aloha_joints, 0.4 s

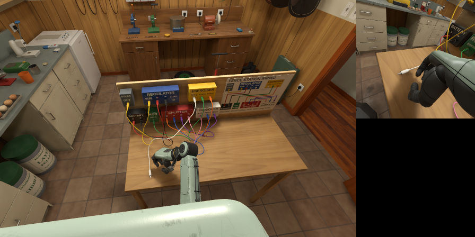R joints -84 9 93 36 -88 -40, -12 470 48, -20 -21 -96, -67 74 -3, 11, tips 22 35 128, 23 78 131, 8 52 89, -13 48 79. Torso joints 771. Base. Head 83 48. Camera 39 78 890, 8 66 -74, 99 -12 0
[-1.458, 0.158, 1.625, 0.631, -1.529, -0.693, 0.10, 0.022, 0.035, 0.128, 0.023, 0.078, 0.131, 0.008, 0.052, 0.089, -0.013, 0.048, 0.079, 0.771, 0.000, 0.000, 0.000, 1.452, 0.839]

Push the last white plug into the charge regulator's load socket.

[-1.495, 0.285, 1.418, 0.703, -1.646, -0.904, 0.10, 0.022, 0.034, 0.129, 0.023, 0.078, 0.131, 0.008, 0.052, 0.089, -0.013, 0.049, 0.079, 0.771, 0.000, 0.000, 0.000, 1.451, 0.839]
